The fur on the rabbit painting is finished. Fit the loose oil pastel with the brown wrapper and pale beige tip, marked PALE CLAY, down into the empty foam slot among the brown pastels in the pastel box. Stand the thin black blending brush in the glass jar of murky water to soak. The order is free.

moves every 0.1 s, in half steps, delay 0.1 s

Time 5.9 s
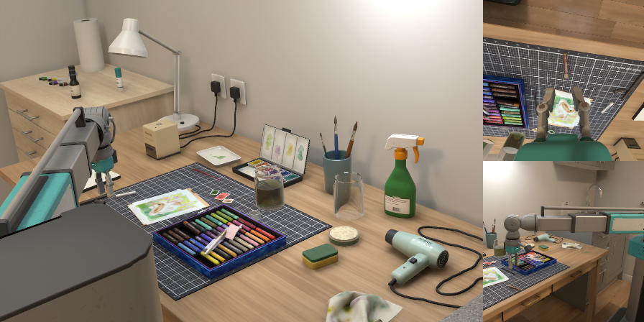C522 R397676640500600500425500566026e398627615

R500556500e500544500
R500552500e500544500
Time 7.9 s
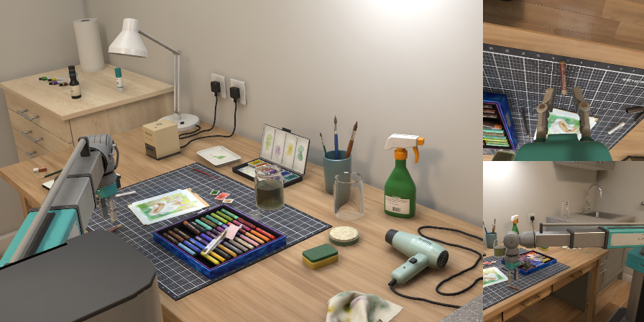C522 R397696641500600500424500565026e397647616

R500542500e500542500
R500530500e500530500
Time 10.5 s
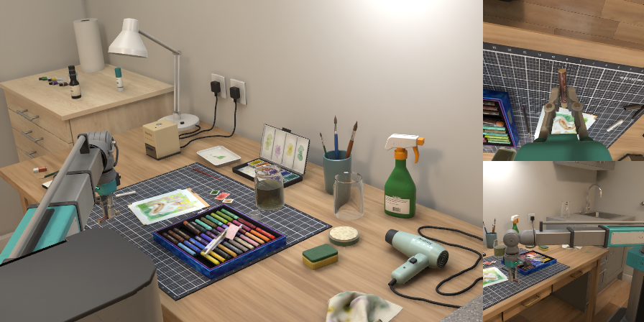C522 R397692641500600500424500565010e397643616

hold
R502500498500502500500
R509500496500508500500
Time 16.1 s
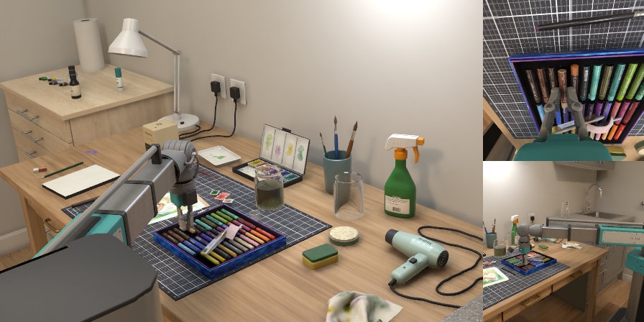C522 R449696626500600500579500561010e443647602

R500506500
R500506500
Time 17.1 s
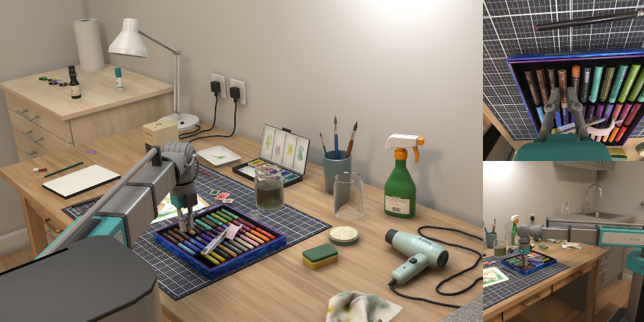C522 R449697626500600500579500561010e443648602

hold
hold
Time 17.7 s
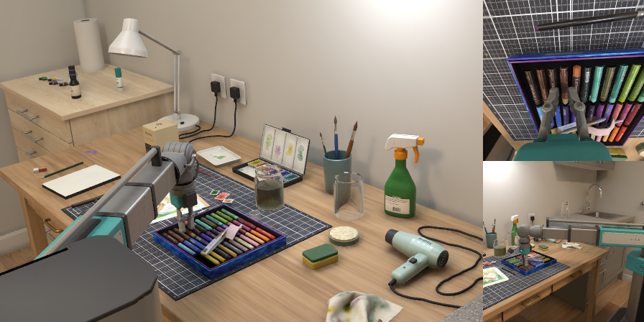C522 R449697626500600500579500561015e443648602

R500476500e502476500
R500476500e502476500
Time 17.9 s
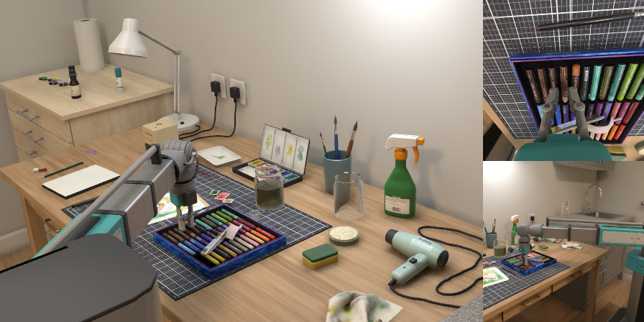C522 R449695626500600500579500561015e443647602

hold
hold
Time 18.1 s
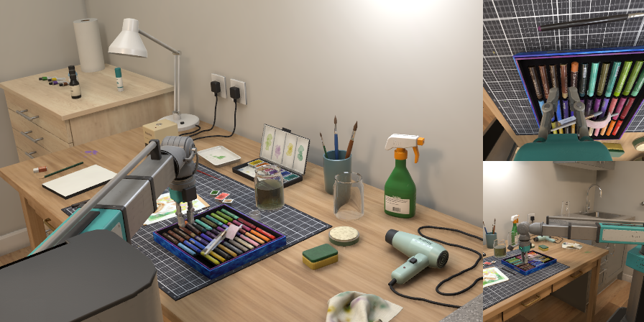C522 R449693626500600500579500561015e443644602

hold
hold
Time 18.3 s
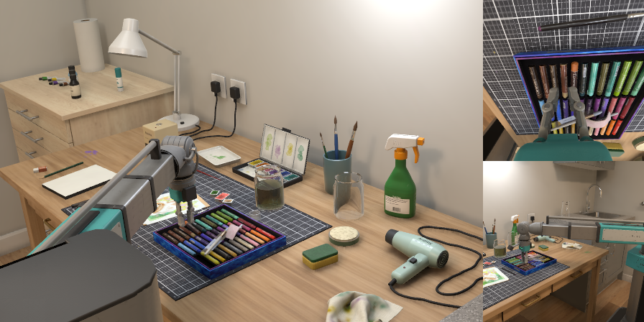C522 R449693626500600500579500561015e443644602

R500500500500500500507
R500500502500496500500
R497500504500488500500
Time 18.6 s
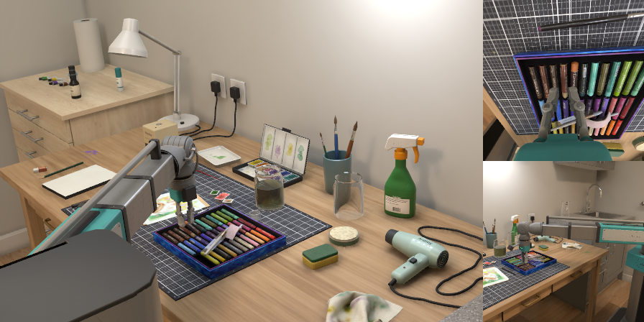C522 R449693626500600500579500561017e443644602

R493500507500480500500
R490500508500472500500
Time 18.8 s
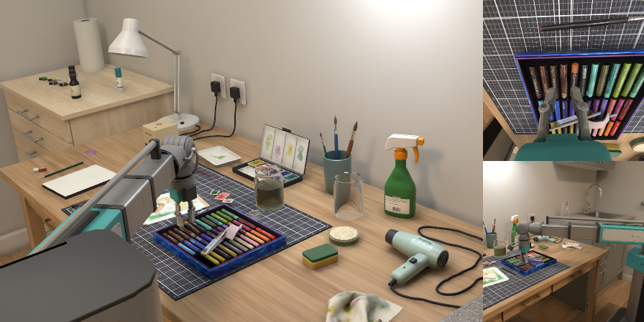C522 R449693626500600500577500564022e443644602

R488500510500468500500
R487500512500466500500
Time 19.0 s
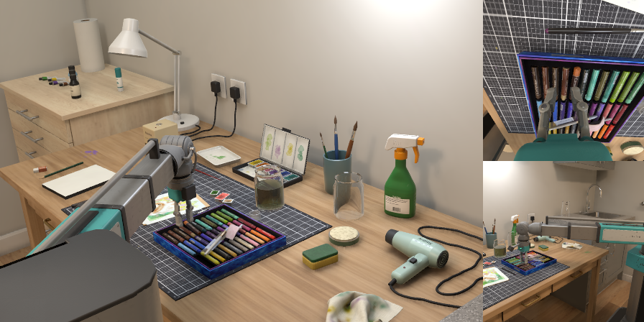C522 R448693627500600500570500572022e442644603

R487500512500464500500
R489500512500462500500
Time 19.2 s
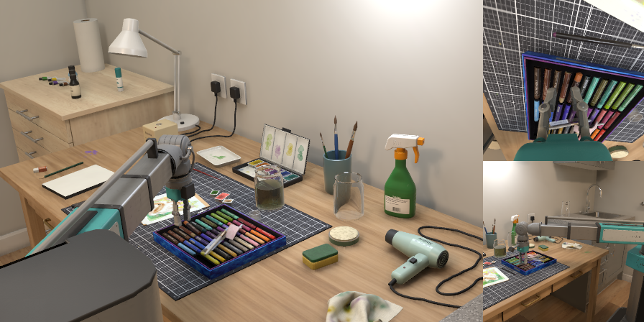C522 R447693629500600500560500580022e440644604

R487500512500464500500
R487500512500464500500
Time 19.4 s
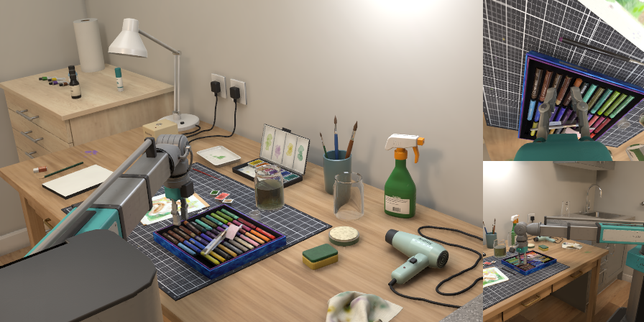C522 R445693630500600500548500588022e439644606

R487500512500464500500
R487500512500464500500
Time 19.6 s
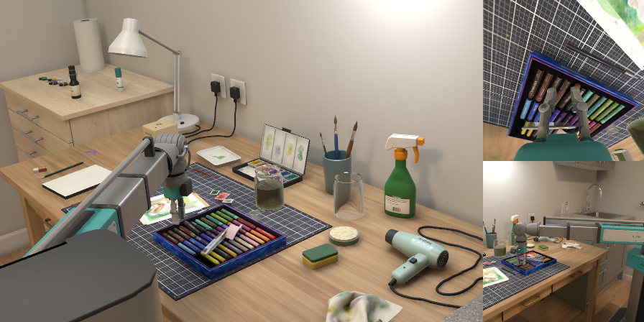C522 R444693631500600500535500594022e438644607

R488500510500464500500
R488500510500464500500
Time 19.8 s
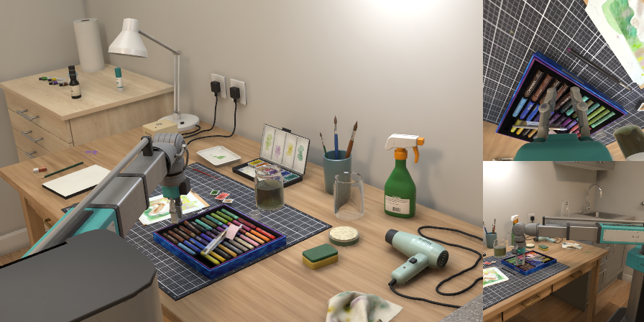C522 R443693633500600500522500598022e437644608

R487500512500464502500
R487500512500464502500
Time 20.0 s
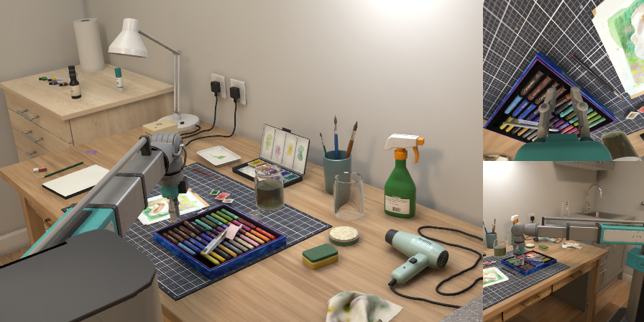C522 R441693634500600500508500600022e436644609

R487500512500464500500
R487498512500464500500
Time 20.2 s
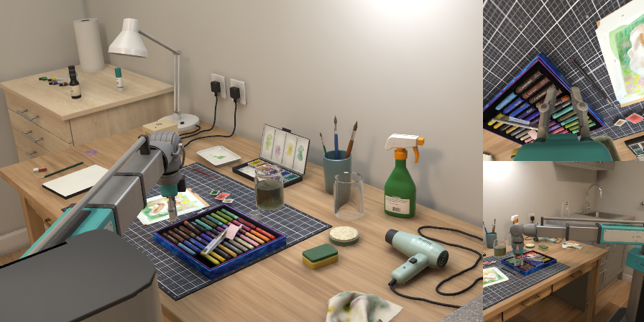C522 R440693635500600500491500600022e434644611

R487500512500464500500
R487500512500464500500
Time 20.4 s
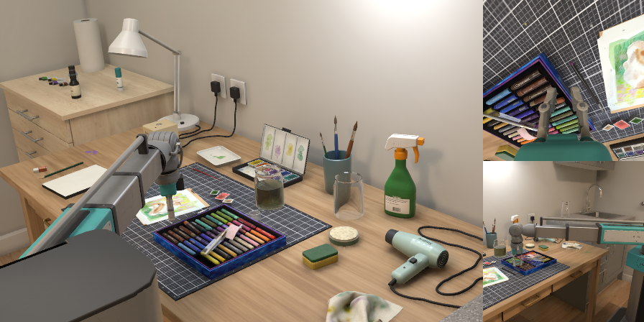C522 R438693636500600499481500598022e434644612

R487500512502464500500
R487498512502464500500
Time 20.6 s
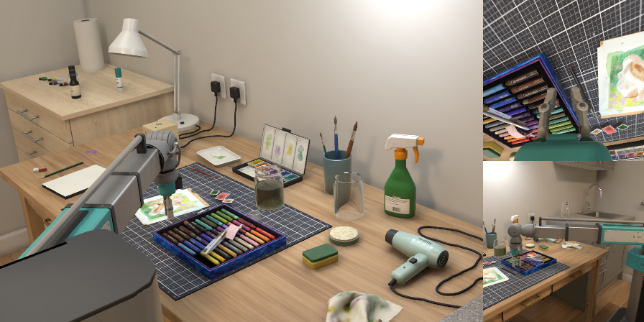C522 R437693638500600499467501594022e432644613

R488498510500464500500
R488500510500466500500
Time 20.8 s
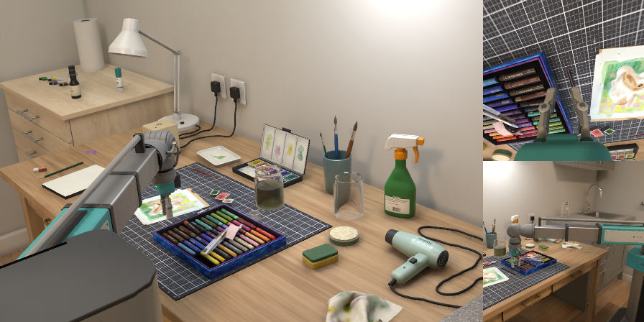C522 R435693639500600500451500587022e431644615

R490500508500472500500
R493500507500480500500
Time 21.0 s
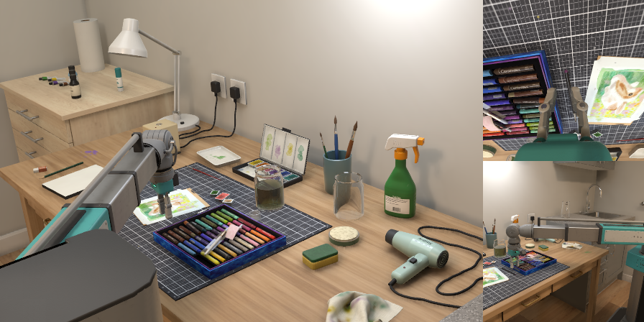C522 R434693640500600500443500582022e430644615

R495500503500488500500
hold
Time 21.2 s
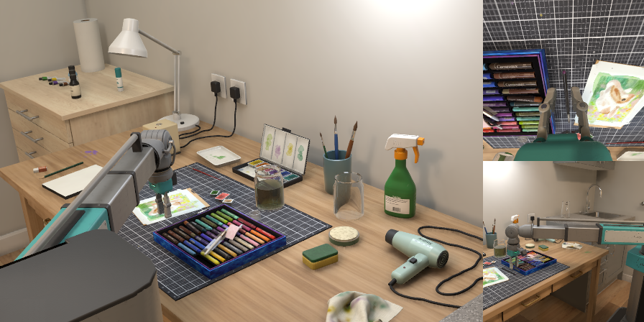C522 R433693641500600500436500577022e429644616

R500500500
hold
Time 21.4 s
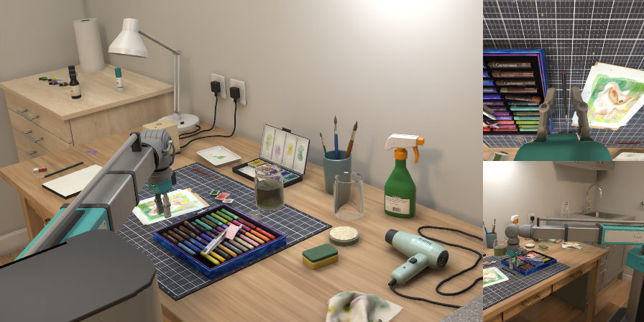C522 R433693641500600500435500576022e429644616

hold
R500504500
R500518500e500520502
R500536500e500534502
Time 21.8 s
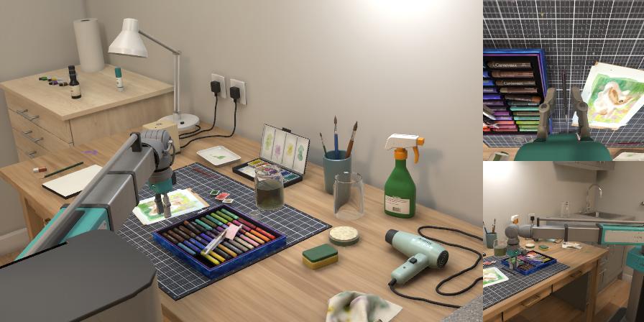C522 R433694641500600500435500576022e429646616

R500544500e500544502
R500540500e500540502
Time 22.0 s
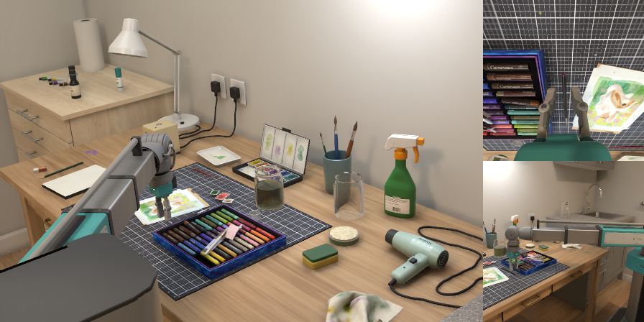C522 R433697641500600500435500576022e429648616

R500526500e500526502
hold
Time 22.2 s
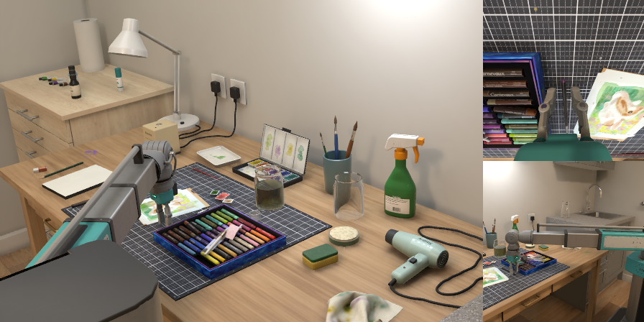C522 R433701641500600500435500576022e429653616

hold
hold
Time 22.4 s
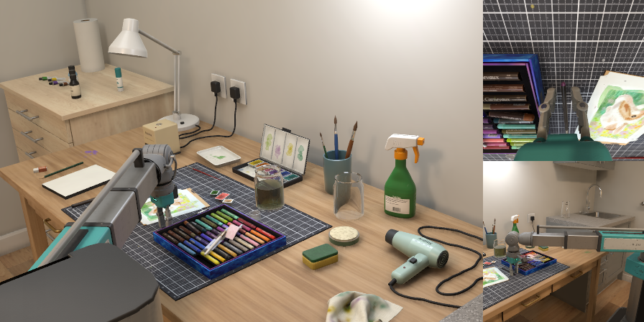C522 R433703641500600500435500576022e429654616

hold
R500500500500500500478
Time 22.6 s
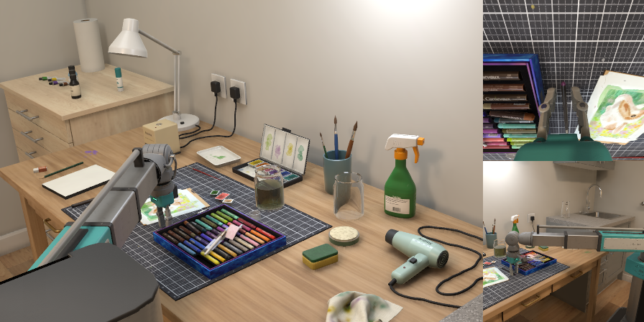C522 R433703641500600500435500576022e429654616

hold
hold
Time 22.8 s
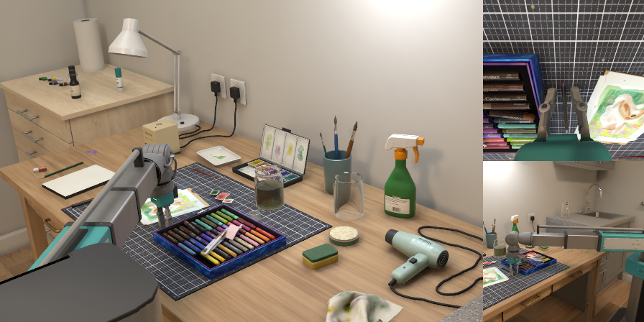C522 R433703641500600500435500576016e429654616

hold
hold
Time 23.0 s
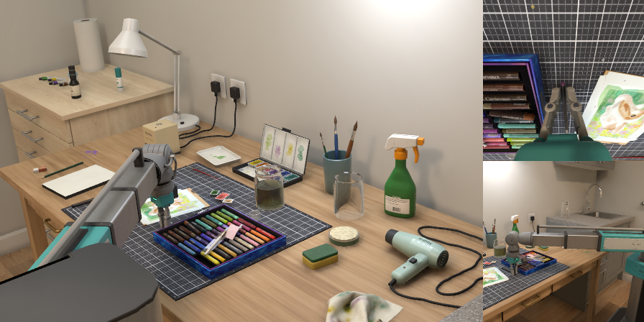C522 R433703641500600500435500576007e429654616

hold
hold
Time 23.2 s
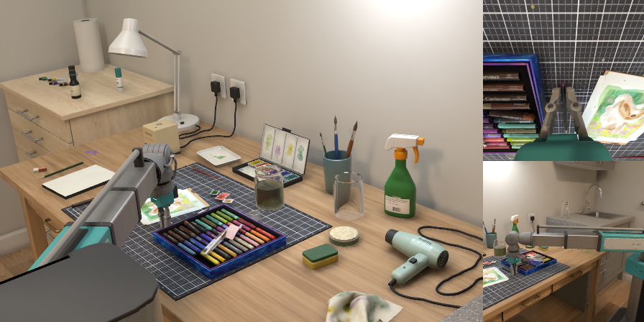C522 R433703641500600500435500576007e429654616

hold
R500498500
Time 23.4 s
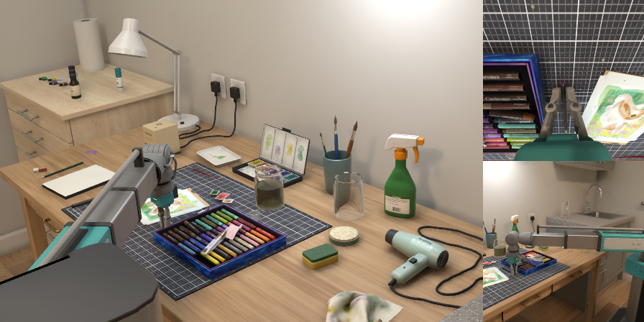C522 R433703641500600500435500576007e429654616

R500488500e500488500
R500474500e500476500
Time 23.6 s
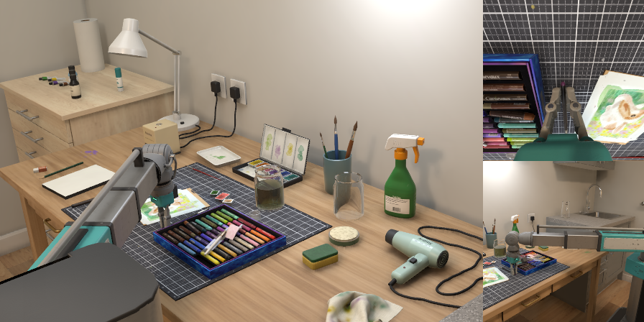C522 R433702641500600500435500576007e429653616

R500462500e500464500
R500450500e500458500
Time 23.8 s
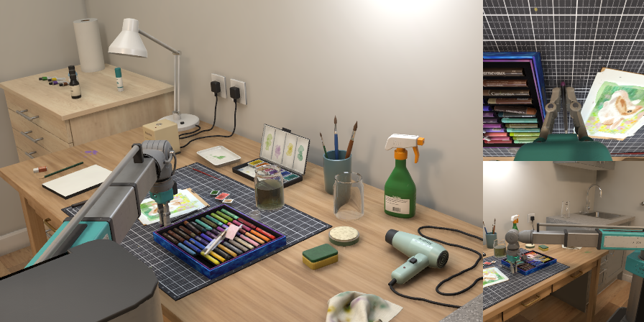C522 R433699641500600500435500576007e429651616

R500442500e500456500
R500440500e500456500
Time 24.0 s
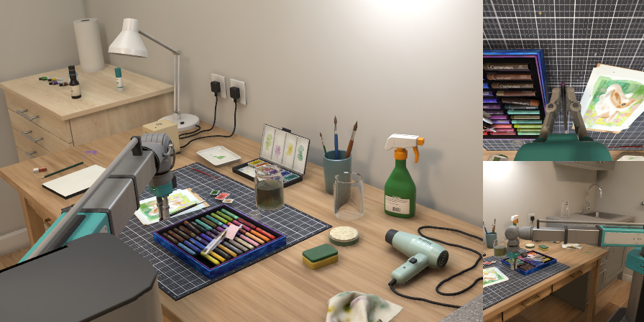C522 R433694641500600500435500576007e429647616

R500444500e500456500
R500444500e500456500
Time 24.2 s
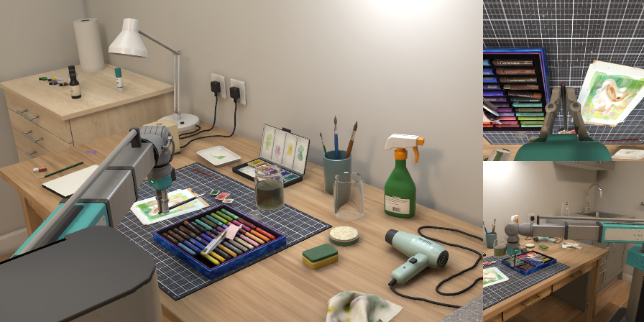C522 R433689641500600500435500576007e429642616

R500444500e500456500
R500442500e500456500
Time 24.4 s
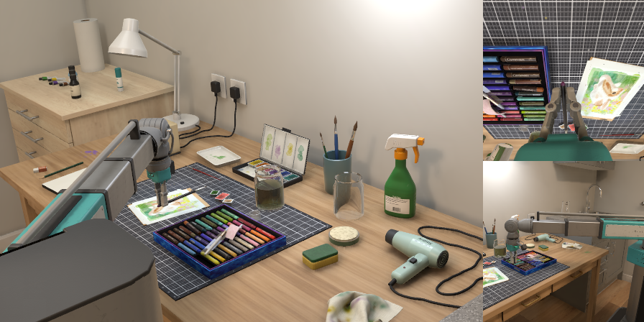C522 R433684641500600500435500576007e429637616

R500442500e500456500
R500442500e500456500
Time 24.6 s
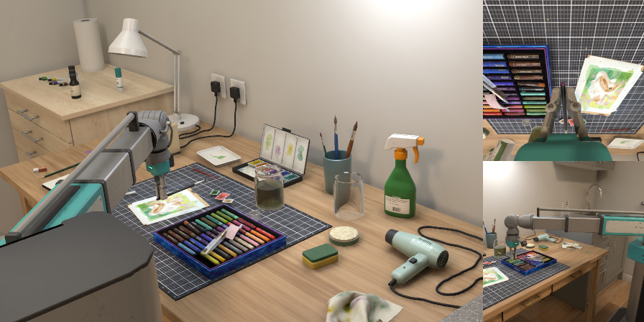C522 R433679641500600500435500576007e429632616

R500448500e500456500
R500460500e500460500
